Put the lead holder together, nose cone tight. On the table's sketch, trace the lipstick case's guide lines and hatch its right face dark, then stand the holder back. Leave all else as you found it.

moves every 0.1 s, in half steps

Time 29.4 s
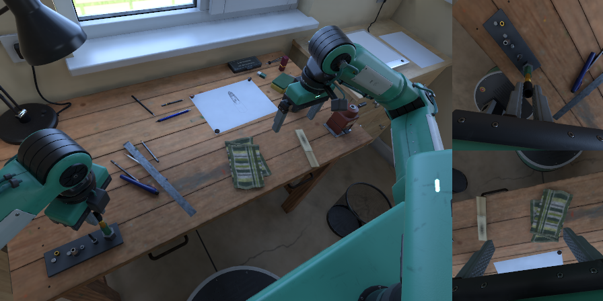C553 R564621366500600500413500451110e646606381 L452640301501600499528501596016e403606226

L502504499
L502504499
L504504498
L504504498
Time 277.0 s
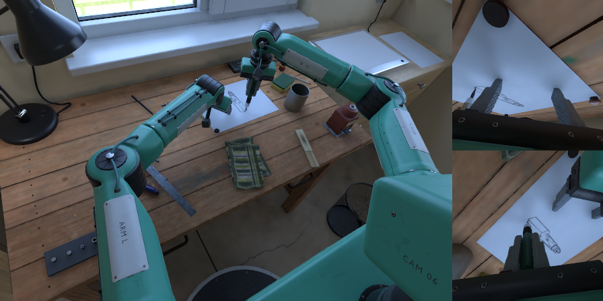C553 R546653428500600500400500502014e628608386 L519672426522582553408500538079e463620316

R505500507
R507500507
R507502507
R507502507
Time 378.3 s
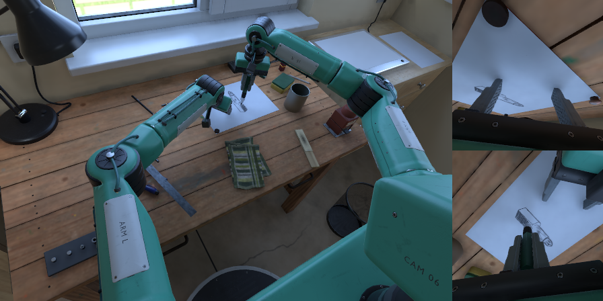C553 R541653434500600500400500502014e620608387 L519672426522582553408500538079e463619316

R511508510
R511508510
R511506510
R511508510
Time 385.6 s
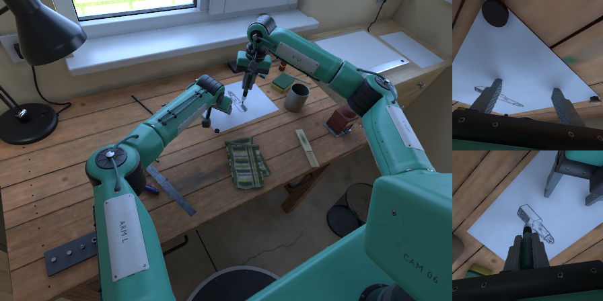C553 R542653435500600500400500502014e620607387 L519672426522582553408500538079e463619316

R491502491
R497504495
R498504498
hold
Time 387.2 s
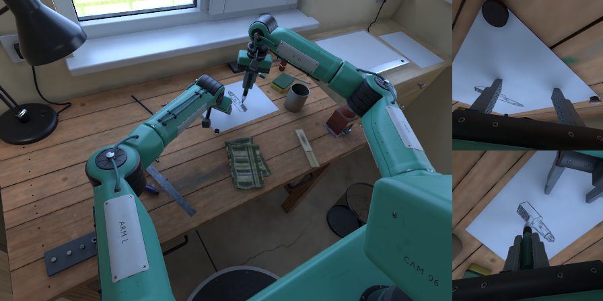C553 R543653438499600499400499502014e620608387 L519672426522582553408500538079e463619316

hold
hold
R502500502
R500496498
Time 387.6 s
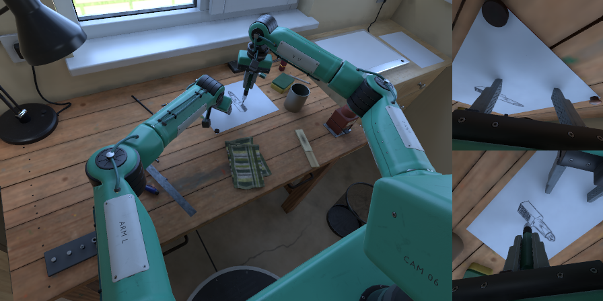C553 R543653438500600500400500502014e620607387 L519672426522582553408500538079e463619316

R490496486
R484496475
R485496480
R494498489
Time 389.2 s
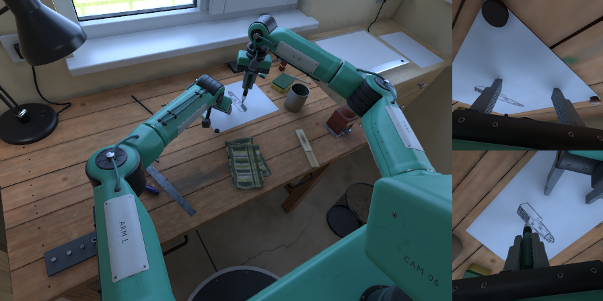C553 R543653437499600499400499502014e620608387 L519672426522582553408500538079e463619316

R507506507
hold
R502500502
R498498498
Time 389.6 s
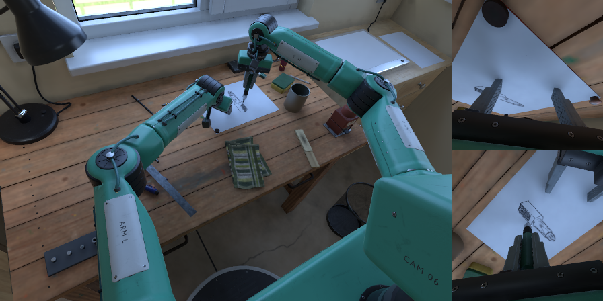C553 R543653438500600500400500502014e620607387 L519672426522582553408500538079e463619316

R490496486
R481496477
R485498480
R492500489
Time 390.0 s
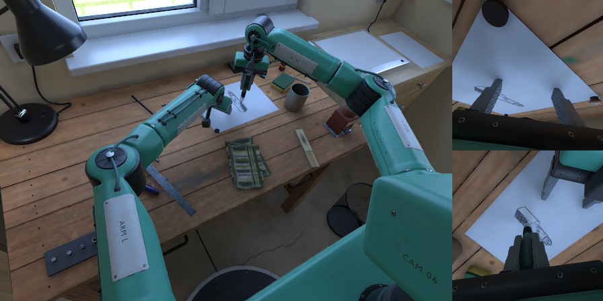C553 R540653435500600500400500502014e620607387 L519672426522582553408500538079e463619316

R497504495
R498506498
hold
R502506500
R503506505
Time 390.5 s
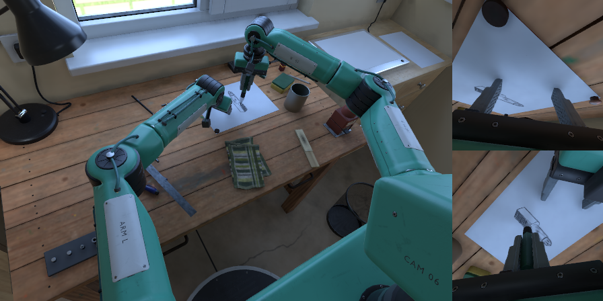C553 R540653435500600501400500502014e619608387 L519672426522582553408500538079e463619316

R505506507
R507506509
R509506509
R509504509
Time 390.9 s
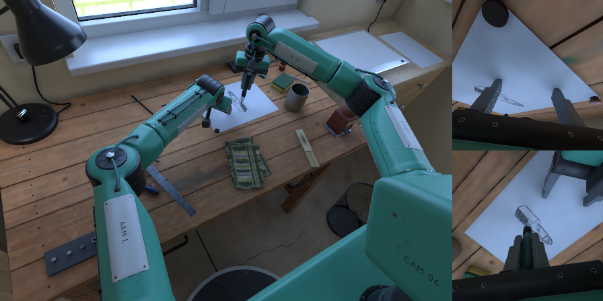C553 R541653436499600499400499502014e619608387 L519672426522582553408500538079e463619316

R508504511
R509504509
R507504507
R505504505
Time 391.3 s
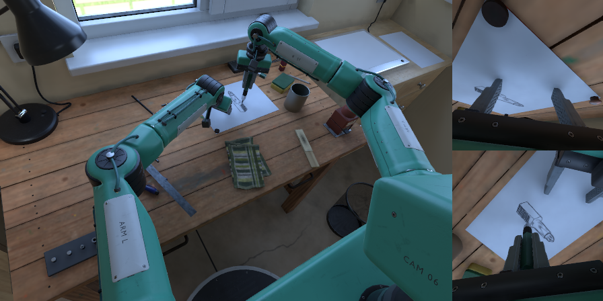C553 R542653438499600499400499502014e620607387 L519672426522582553408500538079e463619316

hold
R504500503
R500496500
R492496489
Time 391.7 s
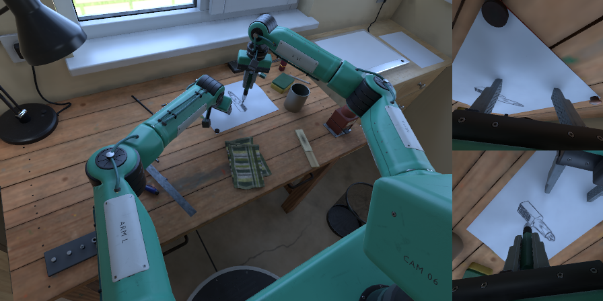C553 R543653438500600500400500502014e620607387 L519672426522582553408500538079e463619316

R481494477
R485498481
R491500491
R497504495
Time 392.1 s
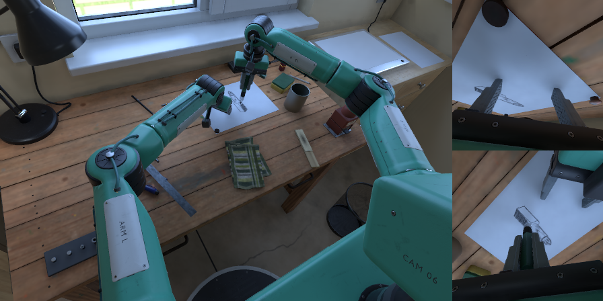C553 R540653435500600500400500502014e619607387 L519672426522582553408500538079e463619316

R498504498
R500504498
R502504500
R504504503
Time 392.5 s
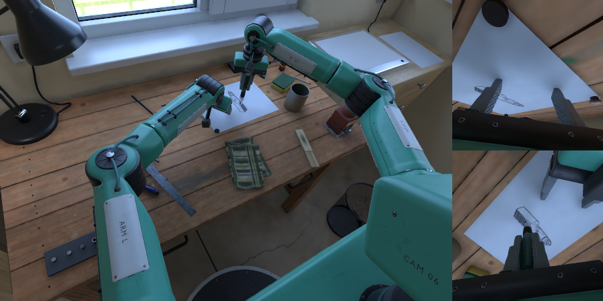C553 R540653435500600500400500502014e619607387 L519672426522582553408500538079e463619316

R507504505
R509504507
R509504509
R509504509
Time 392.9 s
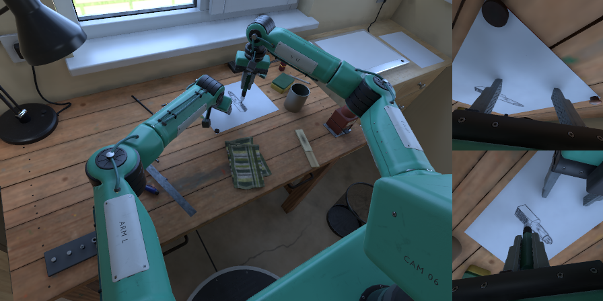C553 R541653436499600500400499502014e619608387 L519672426522582553408500538079e463619316

R509504509
R509504509
R509504509
hold
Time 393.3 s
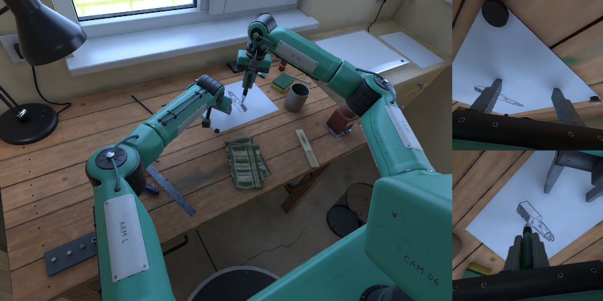C553 R543653438499600500400500502014e620607387 L519672426522582553408500538079e463619316

hold
R500500500
R499496496
R490494486
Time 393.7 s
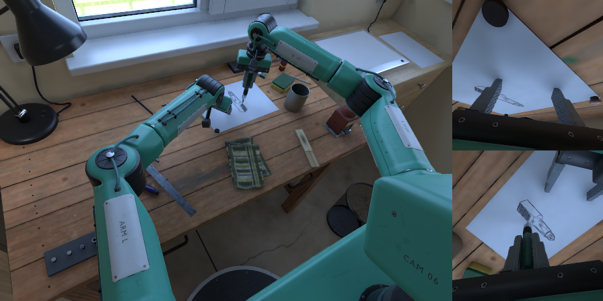C553 R543653438500600500400500502014e620607387 L519672426522582553408500538079e463619316

R483496477
R485498480
R492500489
R497502495
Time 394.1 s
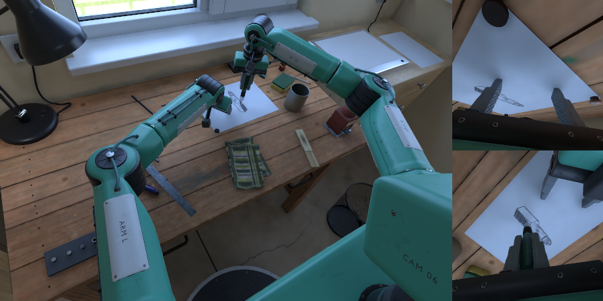C553 R540653435500600500400500502014e619607387 L519672426522582553408500538079e463619316

R498506498
R500504498
R502504500
R503504505
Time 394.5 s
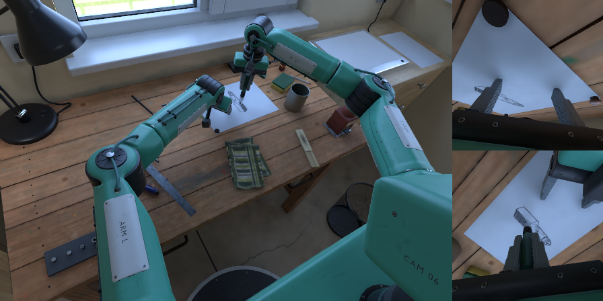C553 R540653435500600500400500502014e619608387 L519672426522582553408500538079e463619316

R507504507
R509504507
R509504507
R509504507
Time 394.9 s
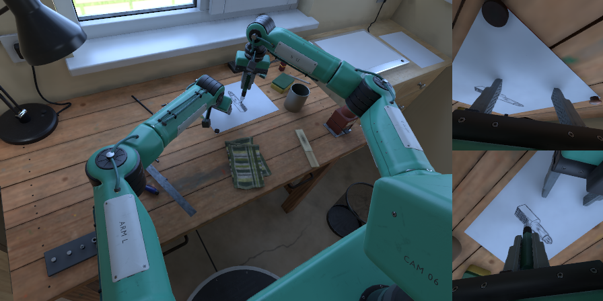C553 R541653436499600500400499502014e619608387 L519672426522582553408500538079e463619316

R509504507
R509504509
R507506509
hold
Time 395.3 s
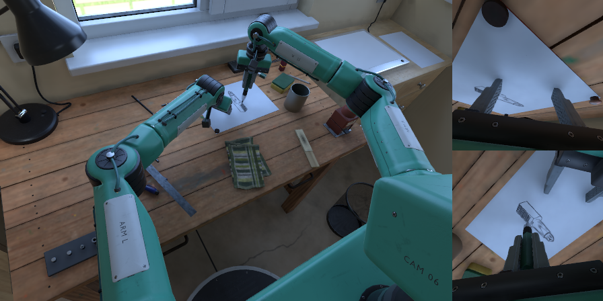C553 R542653438499600499400499502014e620607387 L519672426522582553408500538079e463619316

R504504503
hold
hold
hold
R502500500
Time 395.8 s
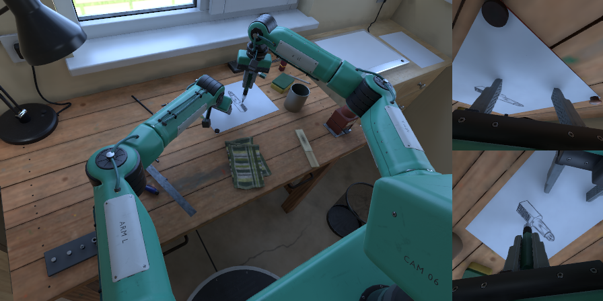C553 R543653438500600500400500502014e620607387 L519672426522582553408500538079e463619316

R498496498
R490494486
R481494477
R483498481
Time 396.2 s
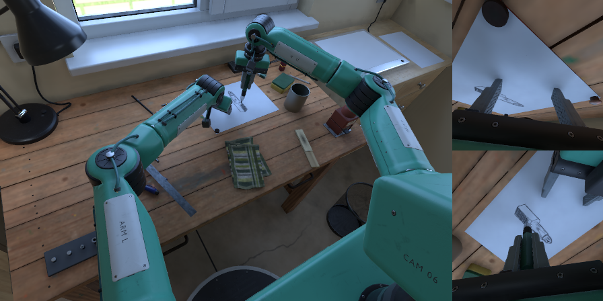C553 R540652436500600500400500502014e619607387 L519672426522582553408500538079e463619316

R491502491
R499504496
R501506496
R500504498
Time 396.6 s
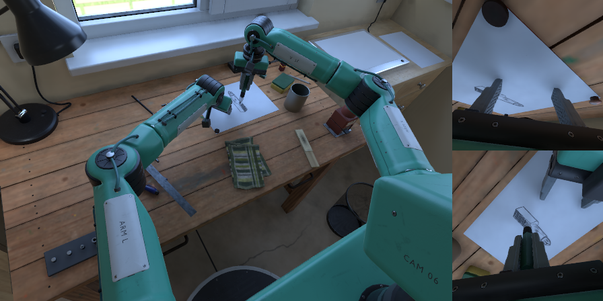C553 R540653435500600501400500502014e619608387 L519672426522582553408500538079e463619316

R502504500
R503504505
R505504507
R507504509
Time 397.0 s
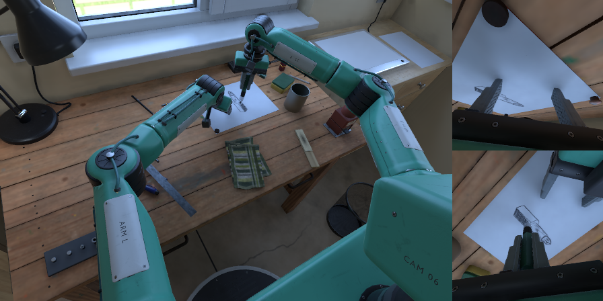C553 R540653436500600500400500502014e619608387 L519672426522582553408500538079e463619316

R509504509
R509504509
R509506507
R509506507
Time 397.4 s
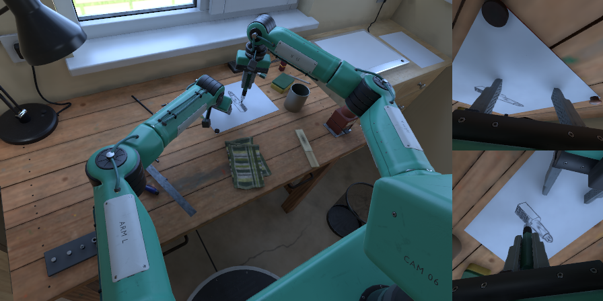C553 R542653438499600500400499502014e619608387 L519672426522582553408500538079e463619316

R509506509
hold
R504504503
R502500500
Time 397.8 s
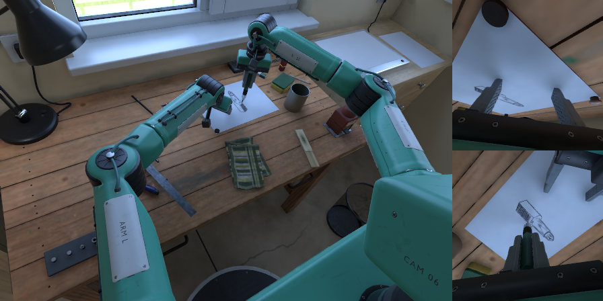C553 R542653438499600500400499502014e619607387 L519672426522582553408500538079e463619316

R498498498
R490496486
R482496475
R485498480
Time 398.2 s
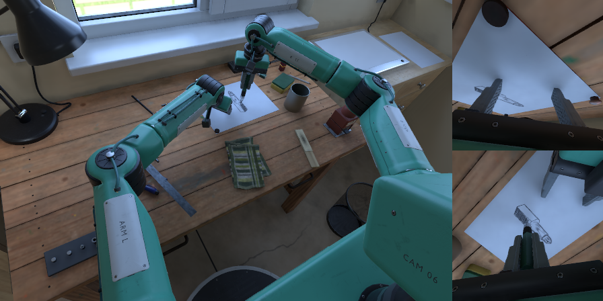C553 R540653436500600500400500502014e619607387 L519672426522582553408500538079e463619316

R493500491
R497504495
R498504498
R500506500
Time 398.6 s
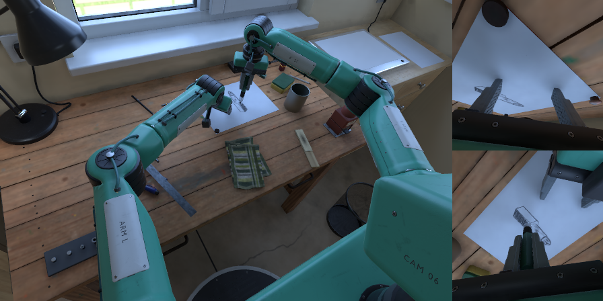C553 R540653435500600501400500502014e619607387 L519672426522582553408500538079e463619316

R500506502
R503504505
R505504507
R507506509
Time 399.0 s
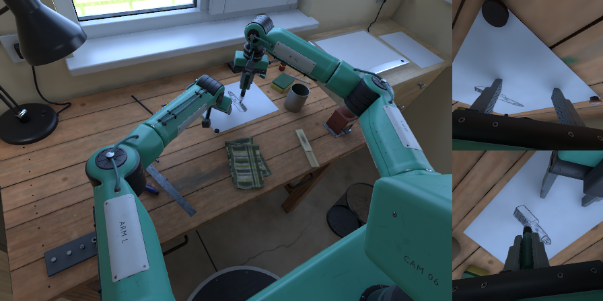C553 R540653436500600500400500502014e618608387 L519672426522582553408500538079e463619316

R509506507
R509506507
R511506510
R511506510
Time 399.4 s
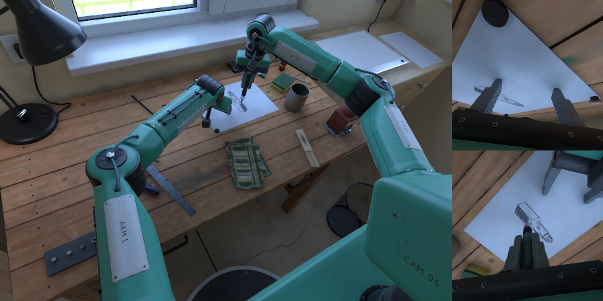C553 R542653438499600499400499502014e619608387 L519672426522582553408500538079e463619316

R511506510
R507506507
hold
R502500502
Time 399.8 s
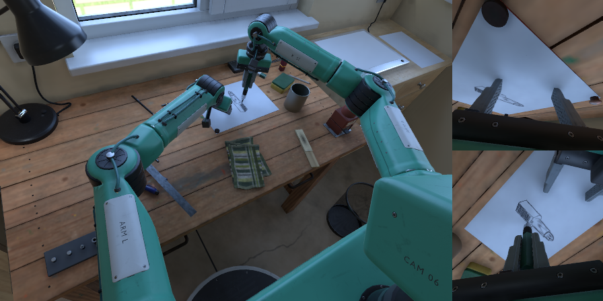C553 R542653439499600499400499502014e619607387 L519672426522582553408500538079e463619316

R500496498
R490496488
R481496479
R483498481
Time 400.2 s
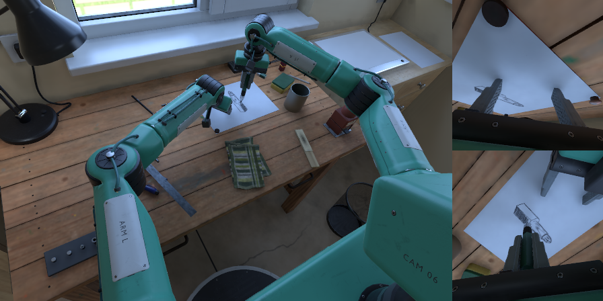C553 R540653436500600500400500502014e618607387 L519672426522582553408500538079e463619316

R492500489
R499504494
R501504496
R500504498
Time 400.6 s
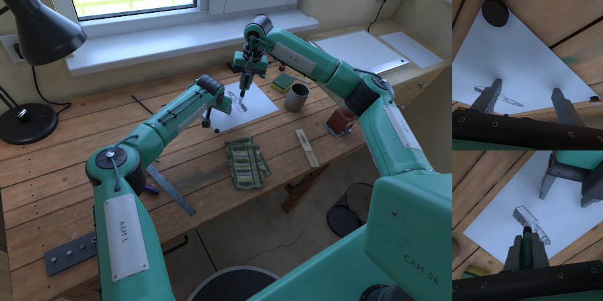C553 R540653435500600501400500502014e618607387 L519672426522582553408500538079e463619316

R500504500
R503506505
R505506507
R507506507
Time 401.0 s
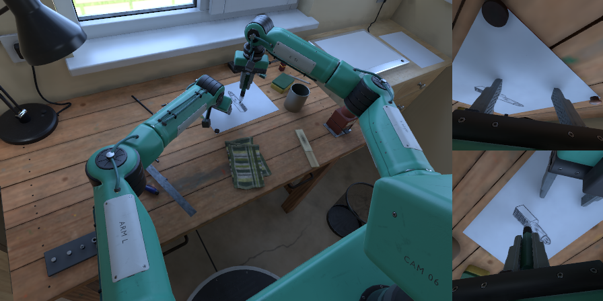C553 R540653436500600500400500502014e618608387 L519672426522582553408500538079e463619316

R509506509
R511506510
R511506510
R509506509
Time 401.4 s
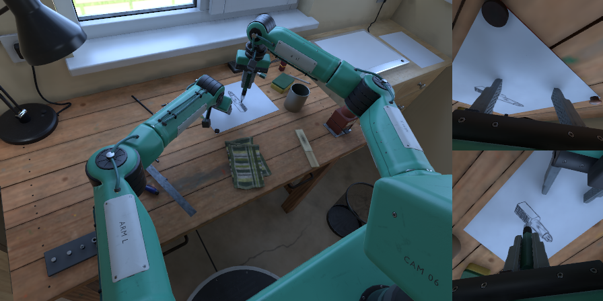C553 R542653438499600499400499502014e619608387 L519672426522582553408500538079e463619316

R509506509
hold
R504504503
R502500500
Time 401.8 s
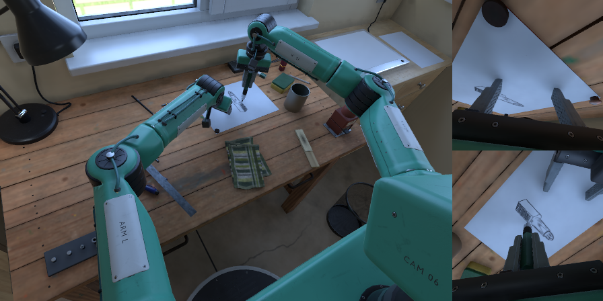C553 R542653439499600500400499502014e619607387 L519672426522582553408500538079e463619316

R498496498
R490494486
R481494477
R485496481
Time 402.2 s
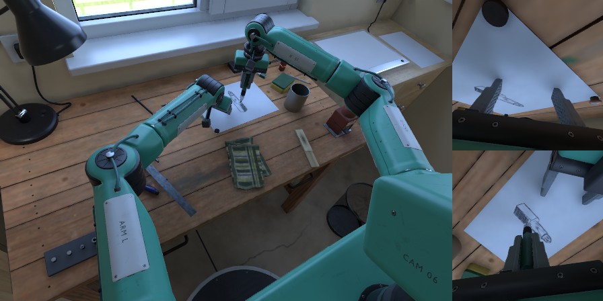C553 R540653436500600500400500502014e618607387 L519672426522582553408500538079e463619316

R492500489
R497504493
R499506496
R500504498
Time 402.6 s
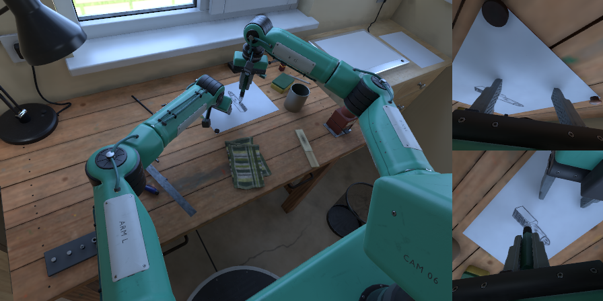C553 R539653435500600500400500502014e618607387 L519672426522582553408500538079e463619316

R502504500
R503504505
R507506507
R509506509
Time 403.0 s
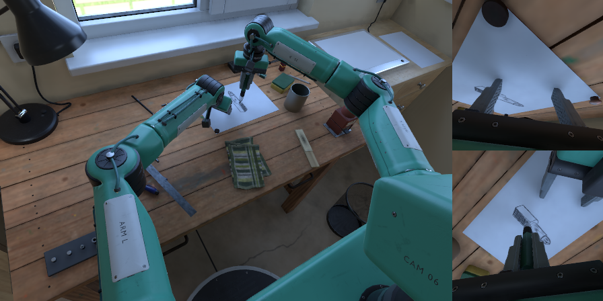C553 R540653436499600500400500502014e618608387 L519672426522582553408500538079e463619316

R509506509
R509506509
R509506509
R509506509
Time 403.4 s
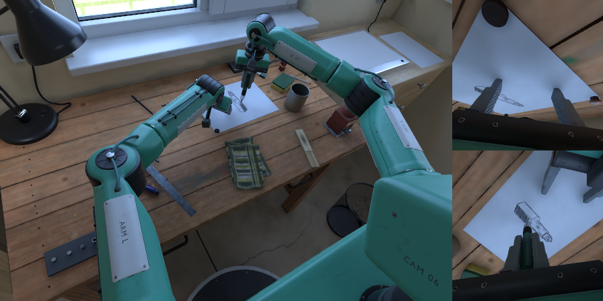C553 R541653438499600499400499502014e619608387 L519672426522582553408500538079e463619316

R509506509
hold
hold
hold
R502500500
